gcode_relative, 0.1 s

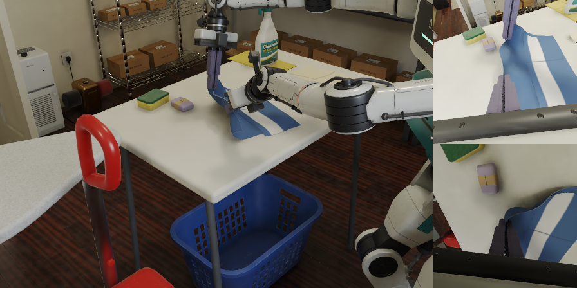R 621 -411 88, 11 36 -92, -86 -44 -27, 3. L 563 -261 81, 38 -69 -62, -87 -49 0, 2. Camera 561 944 687, 3 -86 -51, -100 -2 -3

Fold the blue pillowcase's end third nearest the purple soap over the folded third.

T1 G91 G1 X-2.7 Y-3.7 Z0.9 A0.0 B0.0 C0.0 S4.6
T2 G91 G1 X-3.8 Y-4.4 Z1.9 A0.0 B0.0 C-0.5 S4.3
